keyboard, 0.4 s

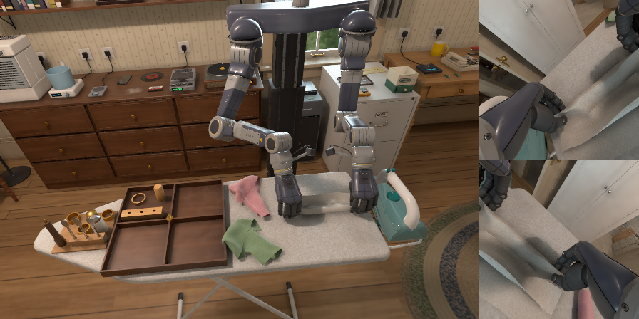R 139 753 629, 1 100 -2, 22 -3 -98, 6, tips 15 36 125, 21 58 125, 4 56 125, -13 56 122, -28 57 110. L 347 753 637, 0 100 -2, 6 2 100, 8, tips 15 -33 125, 21 -57 126, 4 -55 126, -13 -57 122, -28 -58 109. Base. Camera 1649, -3 64 77, 100 5 0

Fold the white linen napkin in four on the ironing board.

R> x6 thumb 0 -3 -1 index 0 -5 1 middle 0 -8 0 ring 0 -7 0 little 0 -5 0 L> x7 thumb 0 -7 -1 index 0 7 -1 middle 0 5 -1 ring 0 7 0 little 0 7 0
